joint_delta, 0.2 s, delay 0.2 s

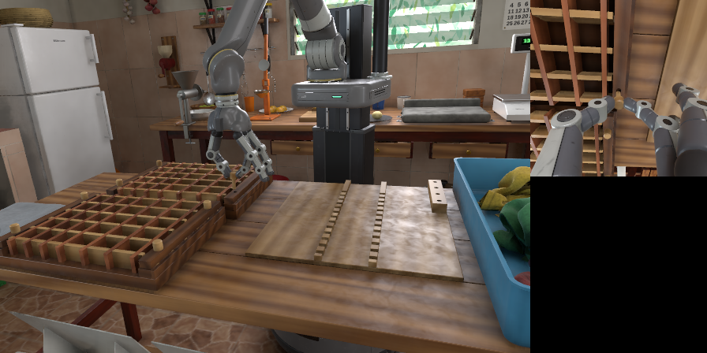R joints -5 39 -8 106 -2 42 -125, 594 -20 124, 0 0 -100, -27 96 0, 12, tips 0 -18 175, 30 95 176, 0 17 177, -30 100 174. Torso joints 830. Base. Camera 1355 626 418, -78 -55 -30, -56 82 -6

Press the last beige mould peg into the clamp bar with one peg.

R523517518490509503475489t500520490i500500500m500467483r500500500 B500500500
